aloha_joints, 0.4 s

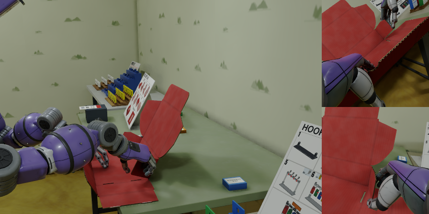R joints 63 46 -39 97 53 -50 45, 592 -168 859, 6 49 -87, 100 -5 4, 40, tips 15 20 124, 21 75 125, 4 74 125, -13 75 122. L joints 40 18 -38 121 3 -78 28, 462 31 808, 13 -4 -99, -95 28 -13, 96, tips 15 12 123, 21 -105 124, 3 -108 126, -13 -107 121. Torso joints 406. Base. Camera 344 -1295 1305, 28 94 -21, 96 -29 -3
[0.697, 0.317, -0.655, 2.116, 0.045, -1.365, 0.486, 1.00, 0.015, 0.012, 0.123, 0.021, -0.105, 0.124, 0.003, -0.108, 0.126, -0.013, -0.107, 0.121, 1.100, 0.800, -0.684, 1.689, 0.932, -0.874, 0.784, 0.41, 0.015, 0.020, 0.124, 0.021, 0.075, 0.125, 0.004, 0.074, 0.125, -0.013, 0.075, 0.122, 0.406, 0.000, 0.000, 0.000]

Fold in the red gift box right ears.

[0.711, 0.307, -0.655, 2.085, 0.071, -1.391, 0.480, 1.00, 0.015, 0.012, 0.123, 0.021, -0.105, 0.125, 0.004, -0.105, 0.126, -0.013, -0.106, 0.121, 1.097, 0.794, -0.666, 1.803, 0.856, -0.930, 0.880, 0.41, 0.015, 0.020, 0.124, 0.021, 0.074, 0.125, 0.004, 0.074, 0.125, -0.013, 0.075, 0.122, 0.406, 0.000, 0.000, 0.000]
